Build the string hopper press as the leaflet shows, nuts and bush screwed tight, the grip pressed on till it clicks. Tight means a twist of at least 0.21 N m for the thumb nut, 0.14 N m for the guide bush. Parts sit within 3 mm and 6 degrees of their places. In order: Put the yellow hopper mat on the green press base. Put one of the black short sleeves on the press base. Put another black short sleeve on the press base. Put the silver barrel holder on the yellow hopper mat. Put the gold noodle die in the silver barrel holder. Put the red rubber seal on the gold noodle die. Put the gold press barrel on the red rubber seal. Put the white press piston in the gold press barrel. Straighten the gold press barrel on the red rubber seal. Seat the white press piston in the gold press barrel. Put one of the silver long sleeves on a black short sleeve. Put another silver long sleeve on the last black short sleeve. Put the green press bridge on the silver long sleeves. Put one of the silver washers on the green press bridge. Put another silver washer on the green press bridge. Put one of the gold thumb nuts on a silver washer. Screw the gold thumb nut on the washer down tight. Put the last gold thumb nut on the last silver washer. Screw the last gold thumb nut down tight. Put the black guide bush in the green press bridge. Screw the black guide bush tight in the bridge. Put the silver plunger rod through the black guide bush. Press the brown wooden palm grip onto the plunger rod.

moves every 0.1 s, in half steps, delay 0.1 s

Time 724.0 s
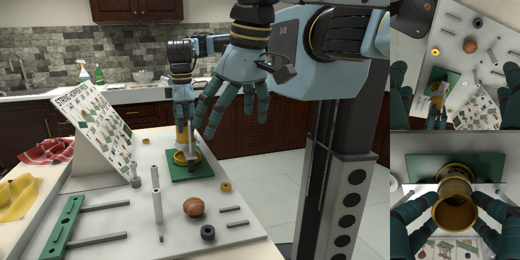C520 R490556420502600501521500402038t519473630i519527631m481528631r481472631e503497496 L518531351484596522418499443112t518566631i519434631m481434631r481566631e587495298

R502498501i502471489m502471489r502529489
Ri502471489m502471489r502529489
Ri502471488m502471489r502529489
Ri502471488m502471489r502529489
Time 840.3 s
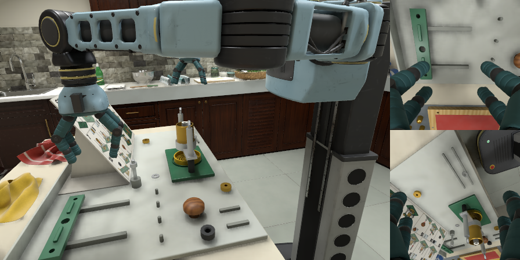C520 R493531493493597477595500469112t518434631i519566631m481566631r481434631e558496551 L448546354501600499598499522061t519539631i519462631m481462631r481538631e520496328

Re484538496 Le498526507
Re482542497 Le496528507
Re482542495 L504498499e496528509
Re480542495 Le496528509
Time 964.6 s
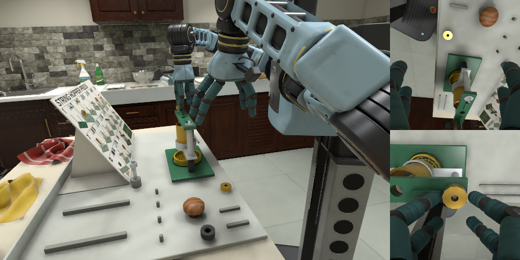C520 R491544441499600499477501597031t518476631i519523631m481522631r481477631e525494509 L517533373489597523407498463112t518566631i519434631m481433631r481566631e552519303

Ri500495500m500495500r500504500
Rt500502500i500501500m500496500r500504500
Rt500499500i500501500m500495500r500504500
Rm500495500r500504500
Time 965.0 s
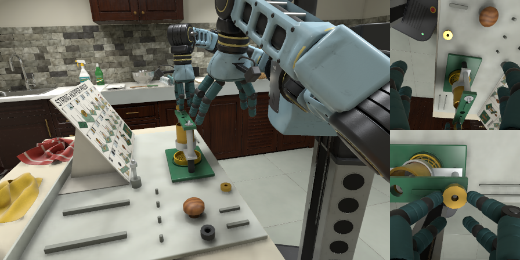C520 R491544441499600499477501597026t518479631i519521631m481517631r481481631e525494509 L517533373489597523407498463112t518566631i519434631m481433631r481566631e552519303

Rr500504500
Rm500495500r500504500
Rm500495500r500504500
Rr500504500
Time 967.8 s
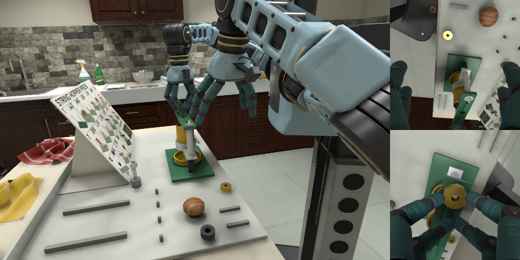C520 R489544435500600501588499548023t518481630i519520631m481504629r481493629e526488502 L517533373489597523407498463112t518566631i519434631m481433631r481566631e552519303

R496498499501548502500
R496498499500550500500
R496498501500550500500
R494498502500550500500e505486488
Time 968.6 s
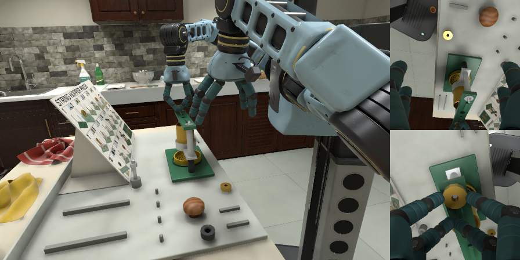C520 R486544435501600502599499488023t518481630i519520631m481504629r481493629e528484499 L517533373489597523407498463112t518566631i519434631m481433631r481566631e552519303

hold
hold
R502498501501502502500
hold
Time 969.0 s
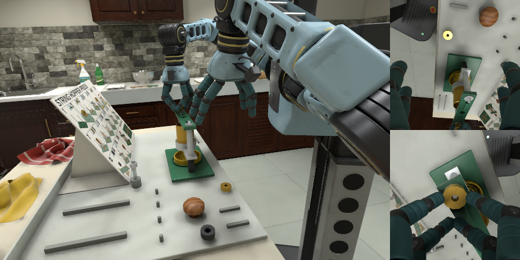C520 R485544435502600502597499474023t518481630i519520631m481504629r481493629e528484499 L517533373489597523407498463112t518566631i519434631m481433631r481566631e552519303

hold
R501498502500516500500
R497498503500532500500
R495498505500546500500
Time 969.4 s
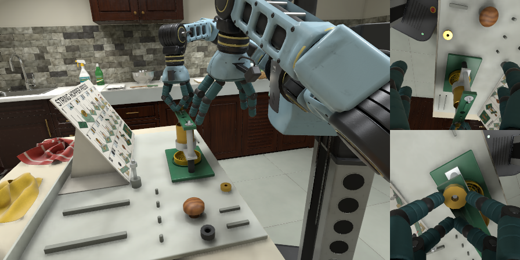C520 R485544435501600502595500470023t518481630i519520631m481504629r481493629e528484499 L517533373489597523407498463112t518566631i519434631m481433631r481566631e552519303

R495496505500550500500
R495496505500550500500
R495498505502550499500
R498498507502550499500
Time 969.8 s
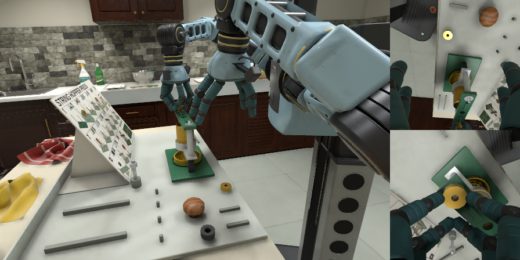C520 R483544435502600502583499444023t518481630i519520631m481504629r481493629e529482498 L516533373489597523407498463112t518566631i519434631m481433631r481566631e552519303

R498498507500550500500
R498498509500550500500
R498498509500550500500
R498498509500550500500
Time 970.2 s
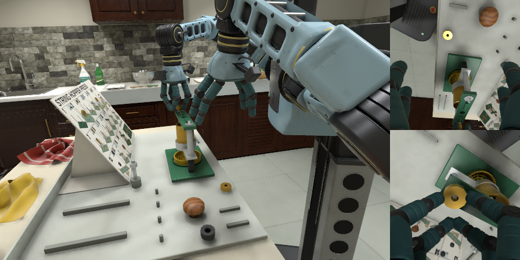C520 R482545436503600501566499425023t518481630i519520631m481504629r481493629e529481497 L516533373489597523407498463112t518566631i519434631m481433631r481566631e552519303

R498498509500550500500
R499496511501550502500
R501498510502550501500
R501498510502550499500
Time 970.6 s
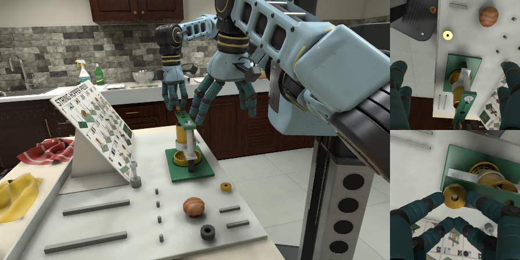C520 R481544438503600501541500409023t518481630i519520631m481504629r481493629e530480497 L517533373489597523407498463112t518566631i519434631m481433631r481566631e552519303

R501498510502550499500
R501498510500550500500
R501498510500550500500e510486493
R501498510500548500500
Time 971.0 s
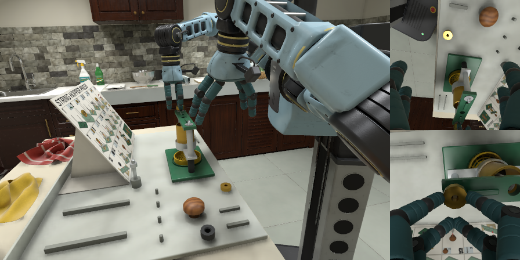C520 R481545439503600501513500401023t518481630i519520631m481504629r481493629e531478497 L517533373489597523407498463112t518566631i519434631m481433631r481566631e552519303

R503498512500548500500
R503498512500550500500
R503498512500550500500
R505498511500550500500
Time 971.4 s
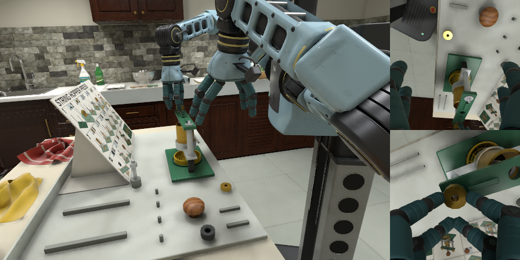C520 R481545441503600500484500401023t518481630i519520631m481504629r481493629e533476496 L517533373489597523407498463112t518566631i519434631m481433631r481566631e552519303

R507498510502550499500
R507498509502550499500
R507498509502546499500
R506498507500534500500
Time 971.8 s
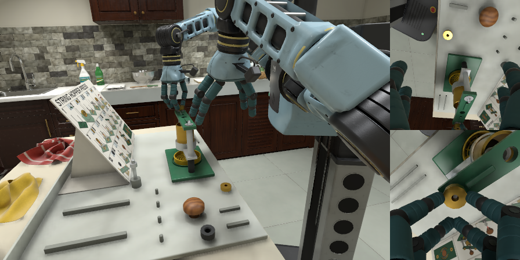C520 R481545442503600499456501410023t518481630i519520631m481504629r481493629e535474495 L516533373489597523407498463112t518566631i519434631m481433631r481566631e552519303

hold
hold
hold
hold
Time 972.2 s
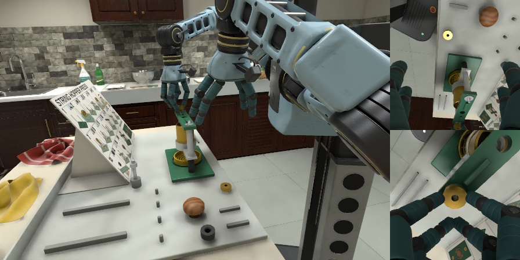C520 R482545443503600499443501418023t518481630i519520631m481504629r481493629e536473495 L517533373489597523407498463112t518566631i519434631m481433631r481566631e552519303

Rt500504499i500491497m500494497r500506497
Rt500501500i500501500m500499500r500499500
Rt500498500i500502500m500502500r500498500
Rt500496500i500504500m500504500r500496500
R502498501t500489500i500510500m500517501r500484501
Rt500486500i500514500m500524501r500480501
Rt500492501i500508500m500522501r500482501
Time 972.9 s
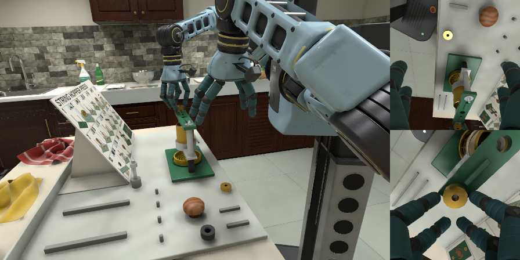C520 R482544443503600499443501418038t518473630i519527631m481513630r481483630e536473495 L517533373489597523407498463112t518566631i519434631m481433631r481566631e552519303

Rt500498500i500503500
Rt500501500m500507500
Rr500497500
R502498499500490500500
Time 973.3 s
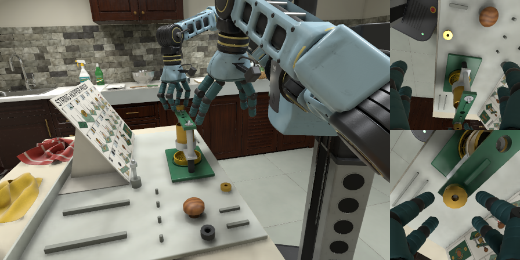C520 R482544443503600499443501418049t518468631i519533631m481531631r481470631e536473495 L517533373489597523407498463112t518566631i519434631m481433631r481566631e552519303

R501496498500476500500
R498494494500452500500
R498492492498430501500
R497492490498412501500
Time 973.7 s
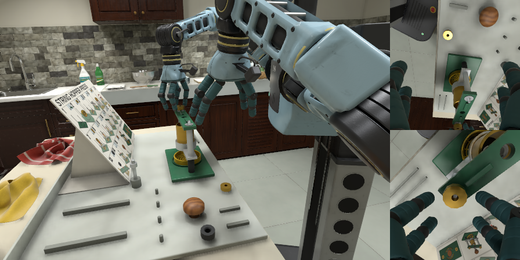C520 R481544442503600500463501407049t518468631i519533631m481531631r481468631e534474495 L517533373489597523407498463112t518566631i519434631m481433631r481566631e552519303

R499494488498404501500
R502498485498400501500
R504500484498400501500
R506500486498400501500
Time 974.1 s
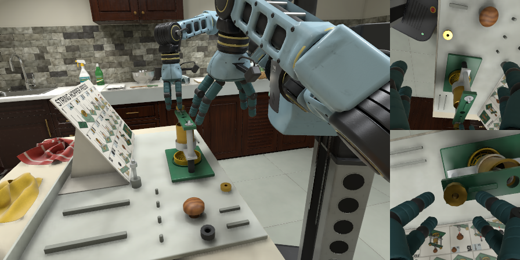C520 R481543439503600501513500401049t518468631i519532631m481532631r481468631e532477496 L517533373489597523407498463112t518566631i519434631m481433631r481566631e552519303

R509498487498400501500
R511498489498400501500
R514500490500400500500
R514498492499400502500
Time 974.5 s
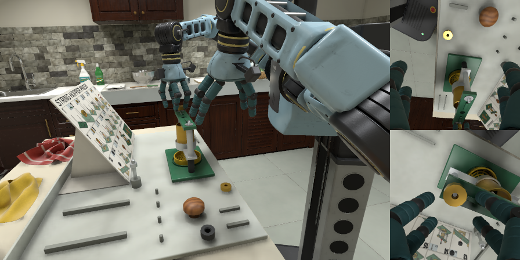C520 R482543436503600502566499425049t518468631i519532631m481532631r481468631e529481497 L517533373489597523407498463112t518566631i519434631m481433631r481566631e552519303

R517500493498402501500e493512504
R517498495498402501500
R520500496500400500500
R518500499500400500500
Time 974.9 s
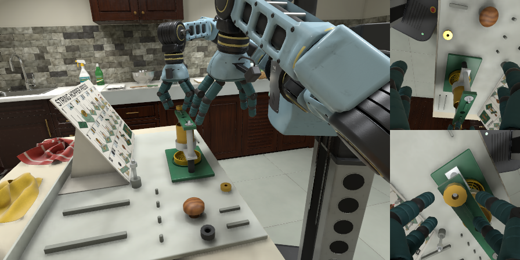C520 R485543435501600502596499473049t518468631i519532631m481532631r481468631e528483499 L517533373489597523407498463112t518566631i519434631m481433631r481566631e552519303

R519500501498400501500
R518498503498400501500
R519498507498400501500
R517498510500400500500
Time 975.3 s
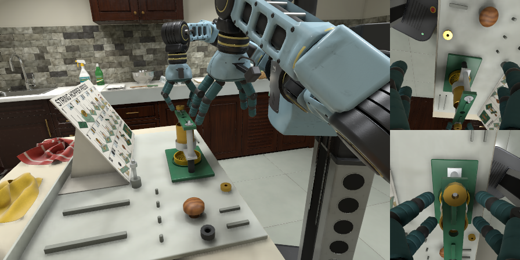C520 R488543435500600502595500531049t518468631i519532631m481532631r481468631e527486501 L517533373489597523407498463112t518566631i519434631m481433631r481566631e552519303

R516500512500402500500
R514500513500400500500
R515500515498400501500
R511498516498400501500e499514519
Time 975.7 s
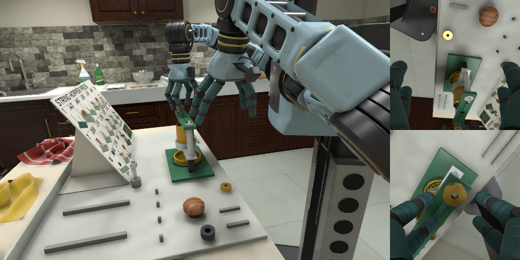C520 R491543437499600501556500583049t518468631i519532631m481532631r481468631e526490505 L517533373489597523407498463112t518566631i519434631m481433631r481566631e552519303

R509498516498400501500
R505500517500400500500
R505500517500400500500
R501500518500402500500
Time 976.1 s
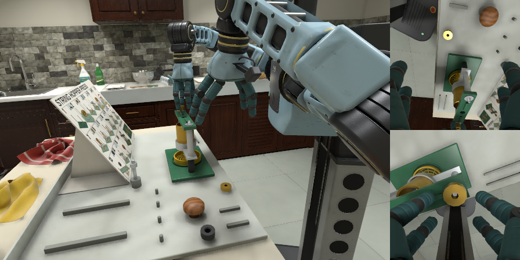C520 R492543440498600499500501600049t518468631i519532631m481532631r481468631e526493508 L517533373489597523407498463112t518566631i519434631m481433631r481566631e552519303

R499500519500402500500
R497500518500400500500
R497498518500400500500
R496498514499400498500e498514507
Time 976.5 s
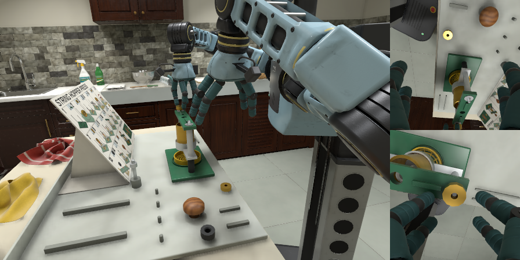C520 R491543443499600499445501583049t518468631i519532631m481532631r481468631e525497510 L517533373489597523407498463112t518566631i519434631m481433631r481566631e552519303

R491498513498400501500
R491500511498400501500
R488500510498400501500
R488500508500400500500
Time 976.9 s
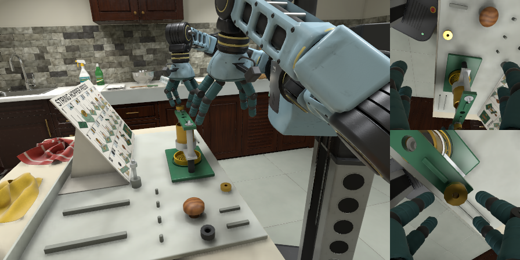C520 R489543445500600497411501546049t518468631i519532631m481532631r481468631e525498511 L517533373489597523407498463112t518566631i519434631m481433631r481566631e552519303

R487500504500400500500
R486500502500400500500
R485502500498400501500
R487504499498406501500
